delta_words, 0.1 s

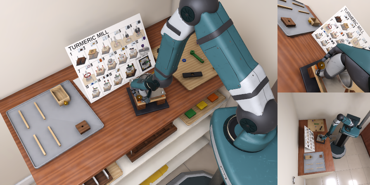R -8 927 705, 2 100 2, -75 0 66, 20, tips 16 23 124, 15 71 125, 6 44 73. Base. Camera 1029, -1 78 62, 100 1 0

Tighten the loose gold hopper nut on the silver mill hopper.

R up 1 away 1 tipaway 2 ccw 4 tipright 2 open 1t500501500i500500500m500500501 B500500500
